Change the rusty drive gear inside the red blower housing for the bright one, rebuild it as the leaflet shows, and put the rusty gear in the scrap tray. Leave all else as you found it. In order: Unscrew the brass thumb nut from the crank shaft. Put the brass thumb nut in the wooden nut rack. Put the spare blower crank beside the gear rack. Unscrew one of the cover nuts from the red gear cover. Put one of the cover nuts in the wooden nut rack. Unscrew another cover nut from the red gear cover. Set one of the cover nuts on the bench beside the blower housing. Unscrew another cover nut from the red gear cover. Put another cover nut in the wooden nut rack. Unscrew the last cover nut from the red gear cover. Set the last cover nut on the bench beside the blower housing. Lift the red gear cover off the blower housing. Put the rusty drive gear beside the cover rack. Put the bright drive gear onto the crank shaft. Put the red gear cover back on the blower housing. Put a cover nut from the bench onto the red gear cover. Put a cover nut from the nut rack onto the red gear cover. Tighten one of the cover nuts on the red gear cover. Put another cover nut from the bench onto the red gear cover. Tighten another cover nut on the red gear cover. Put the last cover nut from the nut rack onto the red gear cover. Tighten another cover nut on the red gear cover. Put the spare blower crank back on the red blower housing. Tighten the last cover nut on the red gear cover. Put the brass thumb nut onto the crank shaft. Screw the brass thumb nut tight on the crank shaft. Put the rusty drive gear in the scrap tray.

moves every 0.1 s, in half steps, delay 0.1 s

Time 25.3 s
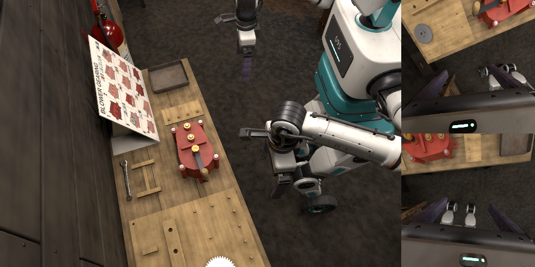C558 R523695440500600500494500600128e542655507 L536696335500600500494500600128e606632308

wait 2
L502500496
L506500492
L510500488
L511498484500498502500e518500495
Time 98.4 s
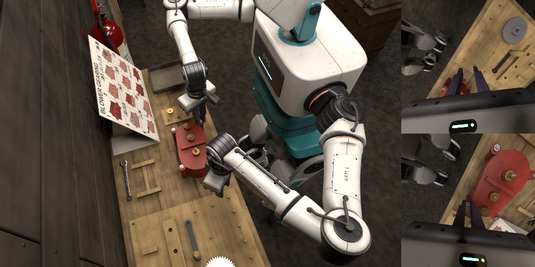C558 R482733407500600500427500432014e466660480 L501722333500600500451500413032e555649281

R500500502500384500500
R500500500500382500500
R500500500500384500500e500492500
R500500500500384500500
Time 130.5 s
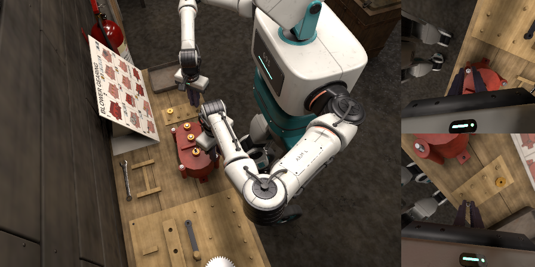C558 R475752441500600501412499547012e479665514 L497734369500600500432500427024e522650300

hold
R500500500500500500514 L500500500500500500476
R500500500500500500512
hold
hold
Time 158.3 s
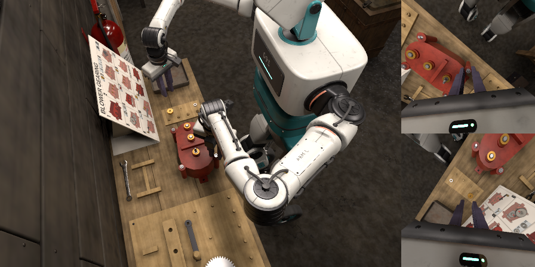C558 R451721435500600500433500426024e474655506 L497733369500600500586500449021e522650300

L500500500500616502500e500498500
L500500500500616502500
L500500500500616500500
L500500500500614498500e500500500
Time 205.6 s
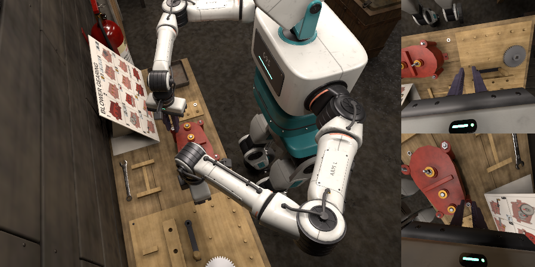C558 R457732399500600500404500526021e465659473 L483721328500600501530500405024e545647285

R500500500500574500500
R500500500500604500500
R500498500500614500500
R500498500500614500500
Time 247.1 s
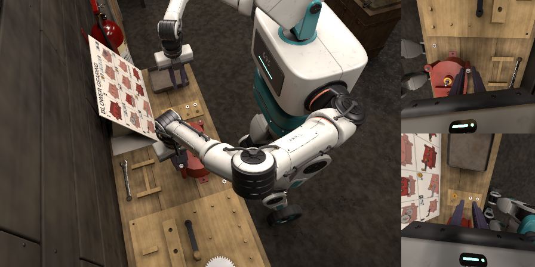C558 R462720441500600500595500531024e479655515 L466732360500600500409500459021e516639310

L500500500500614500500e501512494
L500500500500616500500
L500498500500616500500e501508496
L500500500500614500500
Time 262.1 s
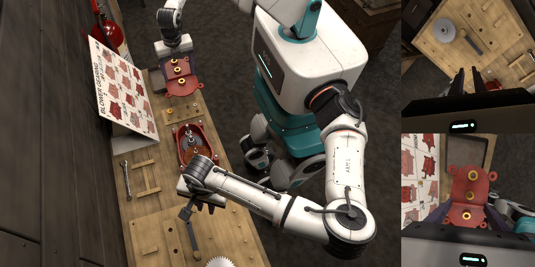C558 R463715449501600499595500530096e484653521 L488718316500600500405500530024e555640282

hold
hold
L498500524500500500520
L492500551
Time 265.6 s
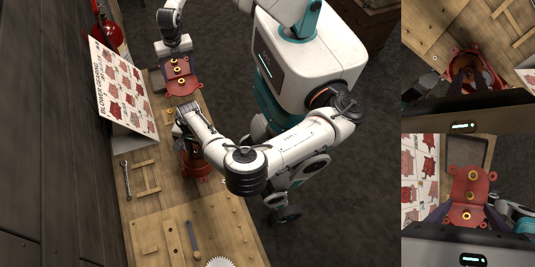C558 R463716449501600500595500530096e484653521 L479739373500600500405500531030e513642313

L500478498
L500464500
L500458500
R502490500 L502450500
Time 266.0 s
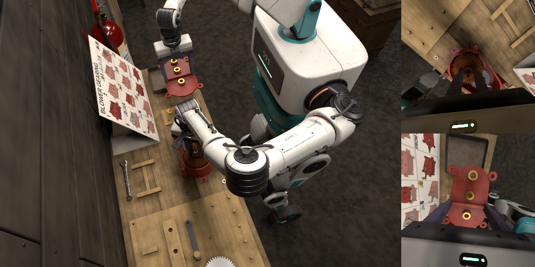C558 R462716449501600500595499530096e484653521 L479735373500600500405500531029e514641312

L502444500
L500436500
L496426499e514464501
L471436491e507472505
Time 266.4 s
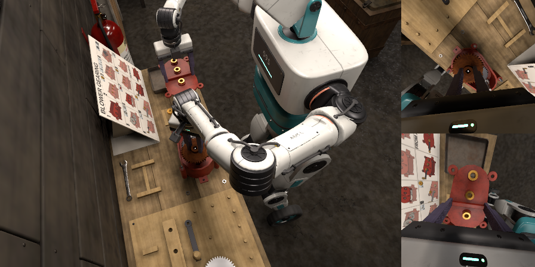C558 R463715449501600500595499530096e484653521 L479724373500600500405500531029e516636311

L429464477e492498513
L398492467e475520524
L389506463e470528531
L402528467e467534535
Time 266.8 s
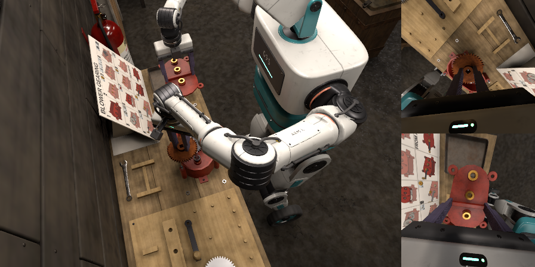C558 R463715449501600500595500530096e484653521 L465716369501600500405501531029e514634314

L429562477e470546529
L458590486e478554518
L483604493e481556515
L498598500e488552508
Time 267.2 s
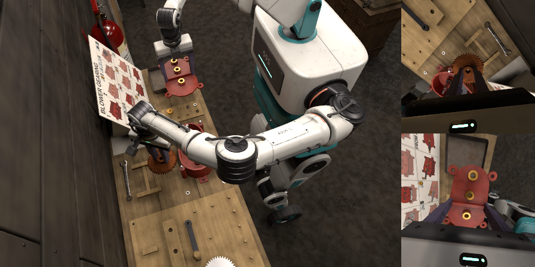C558 R462716449501600500595500530096e484653521 L449729363501600500405501531029e508644320

L504582501e493546505
L502560500e495530507
L502542500
L502522502
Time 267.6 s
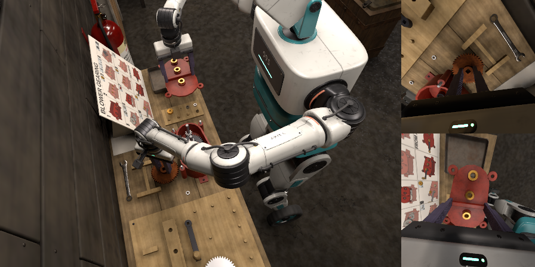C558 R463716449501600500595499530096e484653521 L448748363500600500405500531029e506654322

L502508500
hold
hold
L502496500
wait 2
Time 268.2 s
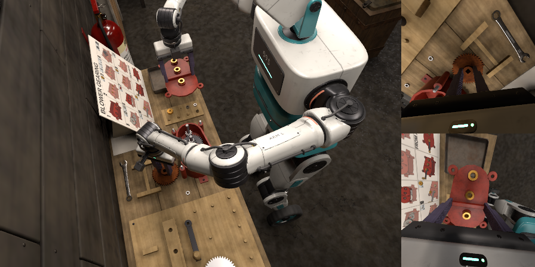C558 R462716449501600500595499530096e484653521 L448751363500600500405500531029e506656323

hold
L500500500500500500517
hold
hold
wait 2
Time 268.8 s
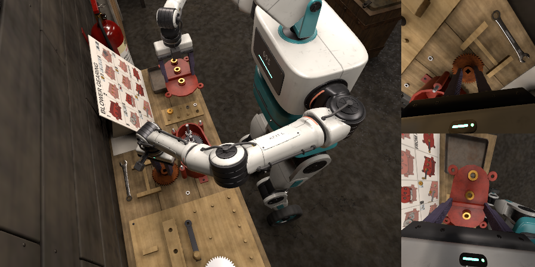C558 R463715449501600500595500530096e484653521 L448751364500600500405500531046e505656323

hold
L502490498
L502464498
L502440498
L502426500
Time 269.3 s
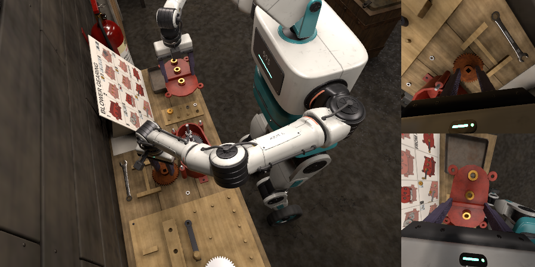C558 R463716449501600500595499530096e484653521 L448748363500600500405500531046e506655322

L505420497e512454488
L511420484500500500500e518450481
L521432463500502500500
L538454436500506500500
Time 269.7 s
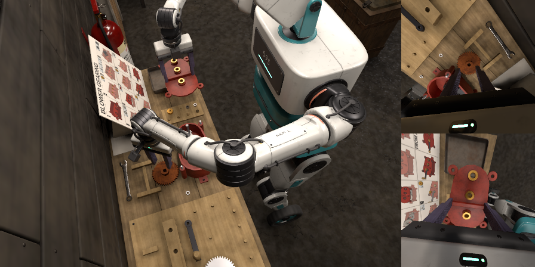C558 R463716449501600500595499530096e484653521 L449731362500600500405500531046e509645319

L551476414500506500500
L558494399500506498500e565488423
L563502394500508498500
L563504394500508498500
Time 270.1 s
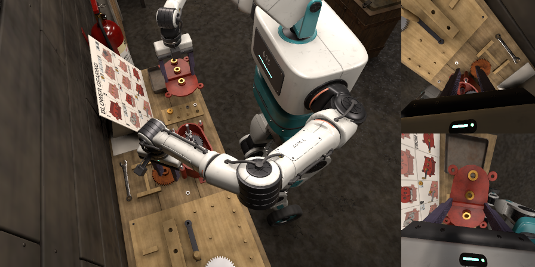C558 R463715449501600499595500530096e484653521 L459725344499600500406499535046e521640304

L563506394498508498500
L563506394498508500500
L563504394500508500500e587508451
L563504394500508498500e583508461
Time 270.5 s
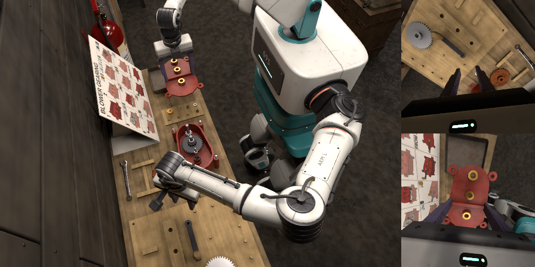C558 R463716449501600500595499530096e484653521 L472726321499600500409499541046e539643288

R500490500502500502500 L562504396498508498500e582514466
L563504394498508500500e580518472
R502492498 L563506394500508500500
L561508393498508500500
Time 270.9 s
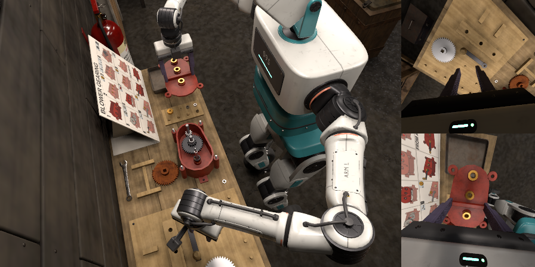C558 R462715449500600500595500530096e484653521 L486727298499600500412499547046e558646280

L554520406498506498500
L541542432498504498500
L524556458498504500500
L512554482
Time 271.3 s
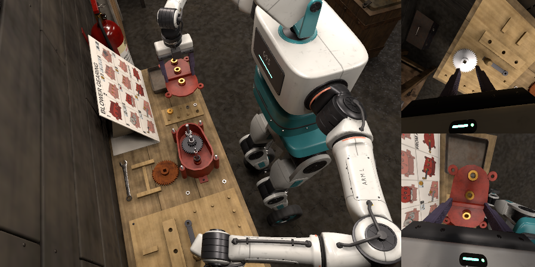C558 R463715449500600500595500530096e484653521 L497732278500600501414500551046e571651278

L503540494
L500520500
hold
hold
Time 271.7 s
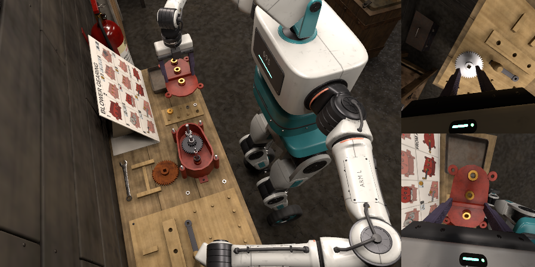C558 R463715449500600500595500530096e484653521 L498741276500600500415500552046e571653278

hold
L496518499500474500500e486496501
L492538499500454500500e477498502
L494540499500464500500
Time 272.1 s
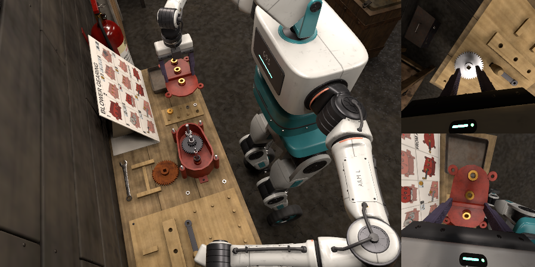C558 R463715449500600500595500530096e484653521 L498743276500600500409500540046e570653278

L498532500
L500518500500496502500
hold
hold
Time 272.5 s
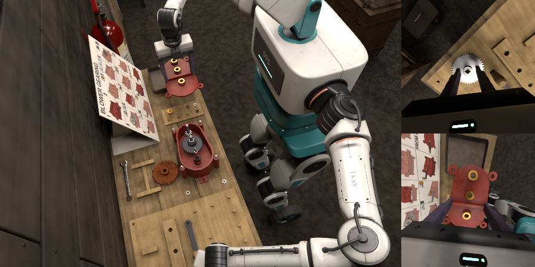C558 R463715449500600500595500530096e484653521 L497749276500600500404500529046e567654278

hold
L500500498500500500460
L502500498500500500460
L502500500502500500460
L502500500502500500460
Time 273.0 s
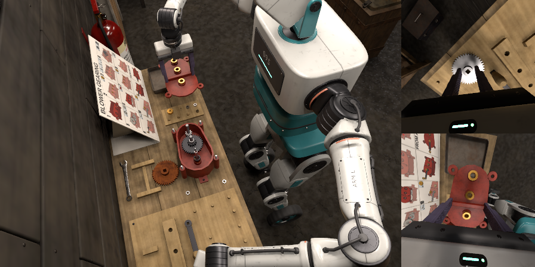C558 R463715449500600500595500530096e484653521 L497749276500600500404500530031e567654278

L500500500
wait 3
L500496500
L500482500
L500464500
L500444500
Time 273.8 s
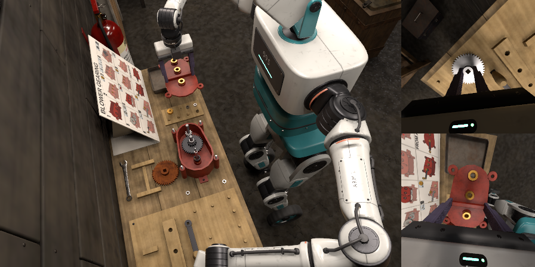C558 R463716449500600500595500530096e484653521 L497748276500600500404500529029e568654278

L502430502
L499410506
L497400518
L490418551e495474503
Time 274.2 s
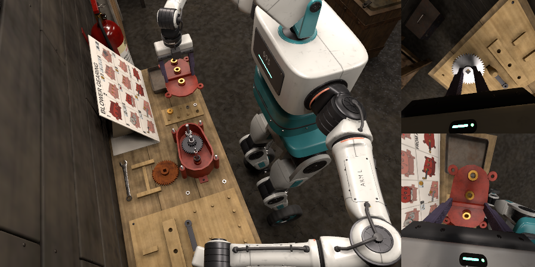C558 R463715449500600500595500530096e484653521 L497734276500600500404500530029e571652278

L484446586e475472505
L480468606
L479482614500502500500
L481488614
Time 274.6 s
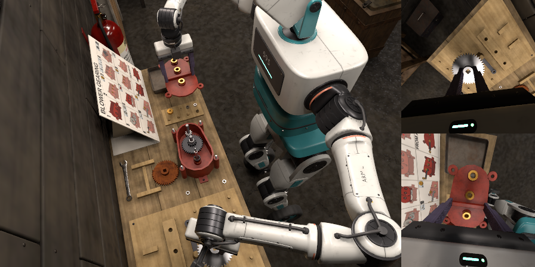C558 R463715449500600500595500530096e484653521 L494721292500600500404500529029e568646279

L479488614e442474516
L479488614e435470522
L479486612e430472528
L479486612e427476533
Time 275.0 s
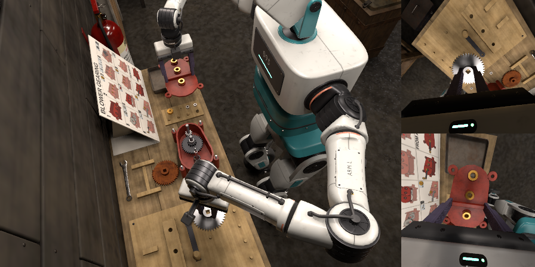C558 R463715449500600500595500530096e484653521 L489720317500600499405500530029e555641282

L479486614e423476541
L481488614e422476548
L479488612e422478557
L479488610e425482561
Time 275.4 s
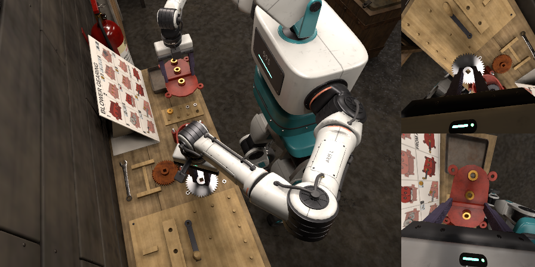C558 R463715449500600500595500530096e484653521 L484718342500600499405500530029e537636291

L480486608e431484564
L484490597e442488562
L487498579e453494554
L490510551e469502537
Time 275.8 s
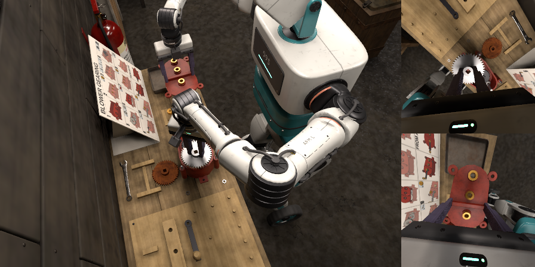C558 R463716449500600500595500530096e484653521 L480716366500600499405500530029e522632306

R502490500500500500500 L496520524e483508517
L501516506e493508505
Le500502498
hold
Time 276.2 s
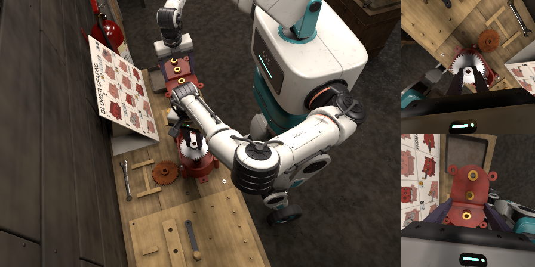C558 R463715449500600500595500530096e484653521 L479720373500600500405500530029e517634311

R500492500
hold
L502500498
L502504500
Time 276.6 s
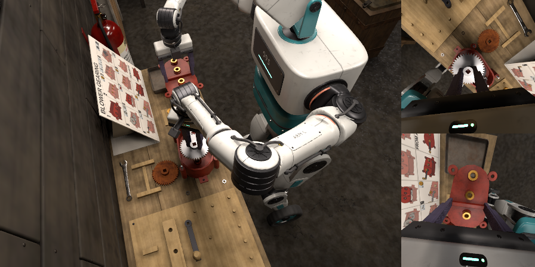C558 R462715449500600500595500530096e484653521 L479720373500600500405500530029e517634311

L502506500
L502506500
L502506500
L502506500
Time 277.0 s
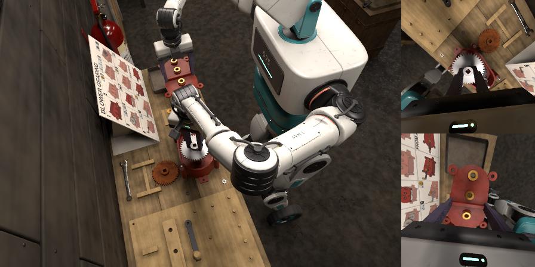C558 R462715449500600500595500530096e484653521 L479722373500600500405500530029e517635311

L500506498
L500506498
L502506500
L502506500
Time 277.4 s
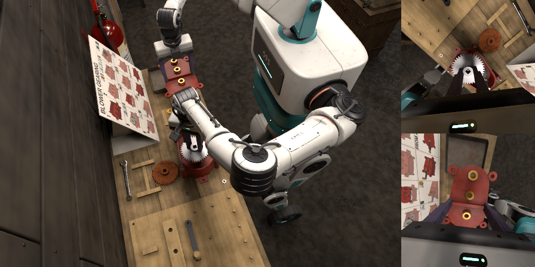C558 R462715449500600500595500530096e484653521 L479724373500600500405500530029e516636311

L502508500
L502506500
L502506500
L500506500
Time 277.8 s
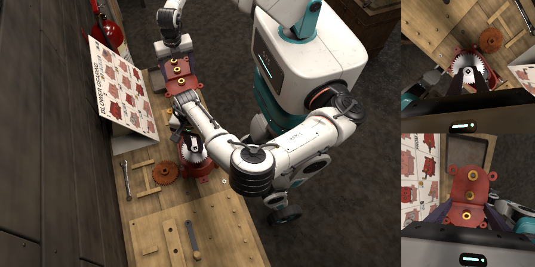C558 R462715449500600500595500530096e484653521 L479727373500600500405500530029e516637311

L500506500
L502506498
L502506498
L502506500
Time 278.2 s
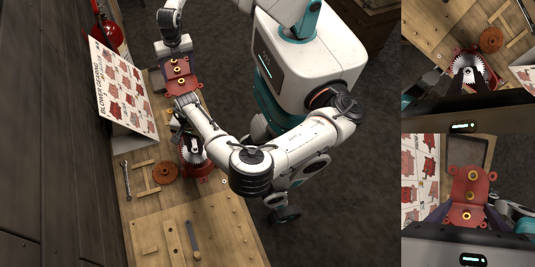C558 R462715449500600500595500530096e484653521 L479729373500600500405500530029e515639311

L502506500
L502508500e497498506
L502506500
L500504500
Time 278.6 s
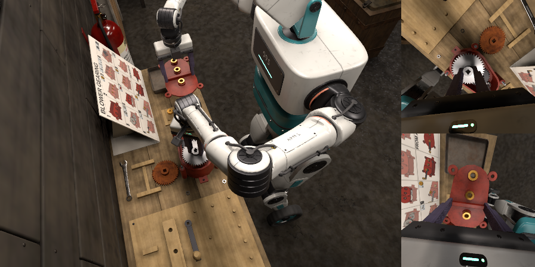C558 R462715449500600500595500530096e484653521 L479732373500600500405500530029e515640311

L502506498
L502508498
L502506500
L502506500
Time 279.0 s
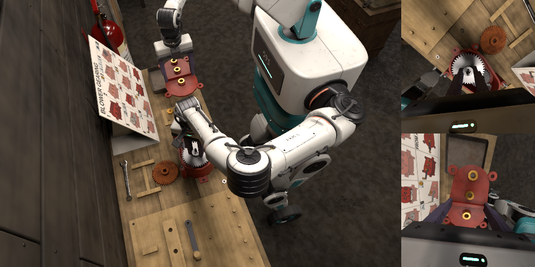C558 R462715449500600500595500530096e484653521 L479734373500600500405500530029e514640312

L502506500
L500508500
L500506500
L502506500
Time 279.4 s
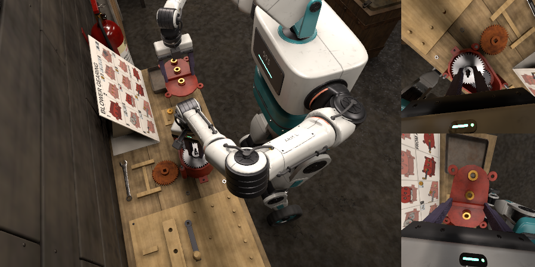C558 R462715449500600500595500530096e484653521 L479737373500600500405500530029e514642312

L502506500
L502506500
L500506500
L500506498
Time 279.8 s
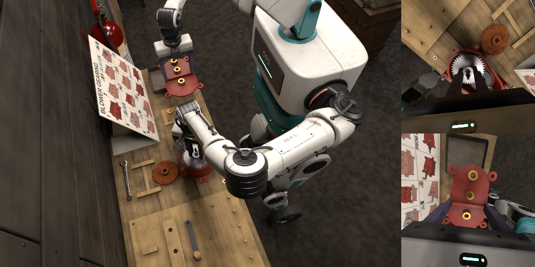C558 R462715449500600500595500530096e484653521 L479739373500600500405500530029e513643312

hold
hold
hold
L500496500
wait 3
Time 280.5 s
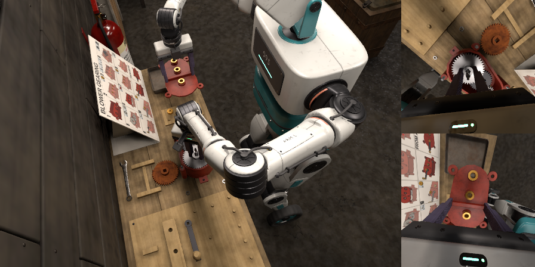C558 R462716449500600500595500530096e484653521 L479739373500600500405500530029e513644312

L500500500500500500515
hold
hold
hold
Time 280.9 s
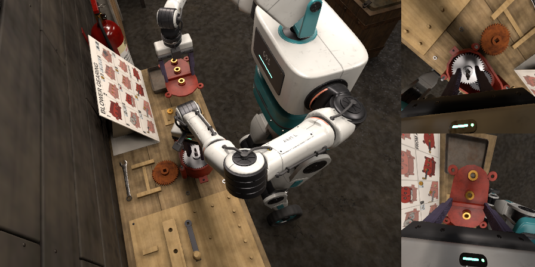C558 R463715449500600500595500530096e484653521 L478739373500600500405500530045e513644312

R504492489 L504492499
R509492463 L504474499
R514490437 L502452498
R517490418 L500430498
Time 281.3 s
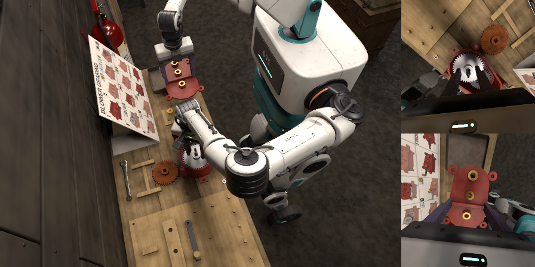C558 R464716444500600500596500530096e482653519 L479735373500600500405500530044e513643312

R519492408 L503424482500506500500
R520492404 L508438447500518500500e542470461
R520492404 L510462414500530500500
R522492404e470490409 L511484398500536500500
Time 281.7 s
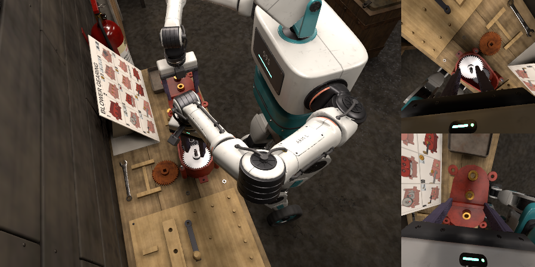C558 R467715424500600500596500530096e472652501 L479721365500600500408499539044e520636307

R520492404e477490408 L510496392500536500500
R520490406e483492405 L510500392498536498500
R520492406e491490409 L510500392498538500500
R520492406e497490408 L510500394498538500500
